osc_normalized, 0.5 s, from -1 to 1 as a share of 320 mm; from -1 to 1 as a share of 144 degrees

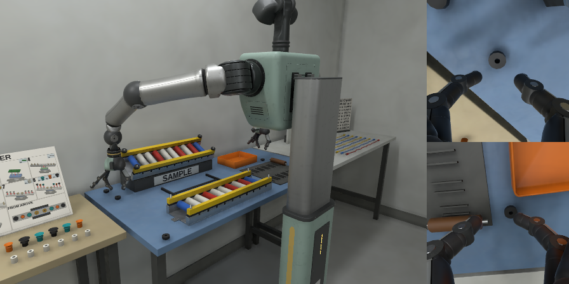R 496 -507 111, 0 0 -100, 100 -6 0, 38, tips 0 -29 145, 23 100 132, 0 27 147, -23 103 129. L 601 436 66, 0 0 -100, -68 -74 0, 38, tips 0 29 145, 23 -102 129, 0 -27 147, -23 -103 129. Base. Camera -609 982 579, 70 -67 -23, -69 -72 0

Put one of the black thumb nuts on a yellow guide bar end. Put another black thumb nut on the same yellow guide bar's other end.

[0.057, -0.108, -0.130, 0.000, 0.000, -0.181, 0.40, 0.000, 0.000, 0.000, 0.000, 0.000, 0.000, 0.000, 0.000, 0.000, 0.000, 0.000, 0.000, 0.000, -0.001, -0.002, 0.000, 0.000, 0.000, 0.39, 0.000, 0.000, 0.000, 0.000, 0.000, 0.000, 0.000, 0.000, 0.000, 0.000, 0.000, 0.000, 0.000, 0.000, 0.000]
